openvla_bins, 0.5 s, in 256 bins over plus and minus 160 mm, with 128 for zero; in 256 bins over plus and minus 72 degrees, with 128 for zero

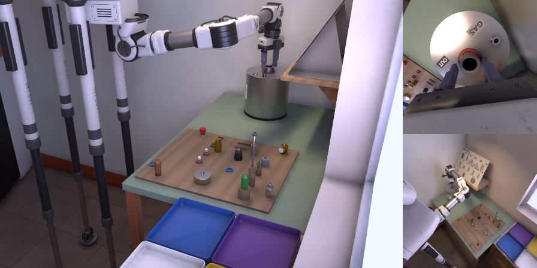R 290 -294 1719, 0 89 45, 79 -27 54, 56. Base. Camera 741, 0 -89 -46

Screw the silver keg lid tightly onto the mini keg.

99 136 66 129 128 128 175 128 128 128
